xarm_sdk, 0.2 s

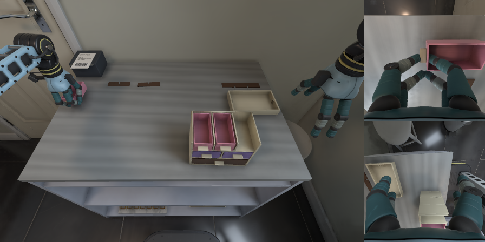R 427 -344 178, 0 0 -100, -100 5 -1, 112, tips 19 -71 129, 19 71 129, -19 71 129, -19 -71 129. L 586 409 48, 0 0 -100, 100 -1 0, 8, tips 19 11 131, 19 -13 131, -19 -4 128, -19 6 129. Base. Head 0 53. Camera 128 0 528, 60 0 -80, 0 -100 0
right.set_servo_cartesian([426.7, -344.4, 178.1, -179.7, -0.2, -92.7])
right.set_gripper_position(850)
right.move_thumb(18.6, -70.8, 128.6)
right.move_index(18.6, 71.2, 128.8)
right.move_middle(-18.6, 70.7, 128.8)
right.move_ring(-18.6, -70.8, 128.8)
left.set_servo_cartesian([586.4, 409.1, 47.6, -180.0, -0.1, 89.7])
left.set_gripper_position(63)
left.move_thumb(18.8, 11.0, 130.6)
left.move_index(18.6, -13.4, 130.9)
left.move_middle(-18.6, -4.5, 128.4)
left.move_ring(-18.6, 6.3, 128.6)
base.move(0.0, 0.0, 0.0)
head.move(-0.1, 52.7)

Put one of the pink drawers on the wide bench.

right.set_servo_cartesian([426.7, -344.5, 178.0, -179.7, -0.2, -92.7])
right.move_thumb(18.6, -71.2, 128.4)
right.move_index(18.6, 71.8, 128.1)
right.move_middle(-18.6, 70.8, 128.5)
right.move_ring(-18.6, -70.7, 128.9)
left.set_servo_cartesian([586.8, 409.2, 40.9, -180.2, -0.1, 89.7])
left.set_gripper_position(0)
left.move_thumb(18.8, -2.6, 124.4)
left.move_index(18.6, 9.1, 120.1)
left.move_middle(-18.6, 10.6, 119.6)
left.move_ring(-18.6, -8.5, 120.1)
base.move(-0.1, 0.1, 0.0)
